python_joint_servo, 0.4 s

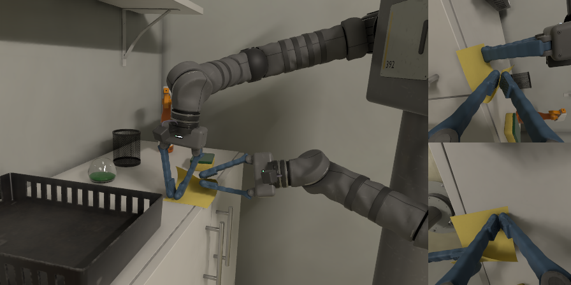R joints 73 13 -89 77 -142 99 -38, 578 -13 813, 10 -3 -99, 95 -28 10, 0. L joints -4 4 -44 108 -45 -46 -47, 511 -38 840, 96 -20 -18, 8 -44 89, 1. Camera 526 734 1113, -4 -97 -23, -100 3 5
right.servo_j([1.268, 0.225, -1.554, 1.345, -2.481, 1.731, -0.665])
right.gripper.move(0.000)
left.servo_j([-0.075, 0.071, -0.774, 1.880, -0.779, -0.797, -0.813])
left.gripper.move(0.001)

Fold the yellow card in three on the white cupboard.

right.servo_j([1.263, 0.224, -1.556, 1.337, -2.484, 1.724, -0.667])
left.servo_j([-0.113, 0.064, -0.695, 1.879, -0.655, -0.666, -0.664])
left.gripper.move(0.000)
